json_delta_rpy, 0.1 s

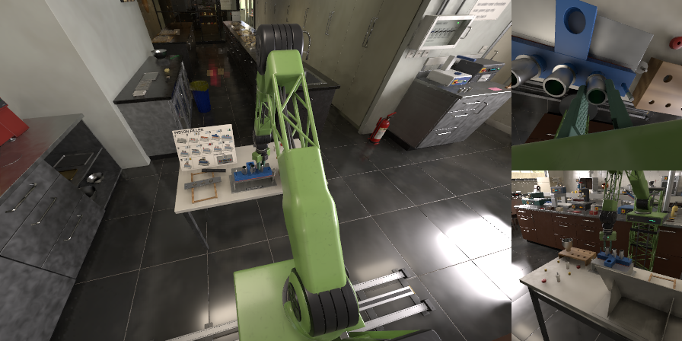R 785 -6 149, 0 0 -100, 52 -85 0, 29. Base. Camera 19 179 938, 68 -13 -72, -19 -98 0

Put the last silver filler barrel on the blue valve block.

{"arm": {"grip": 0.42}}
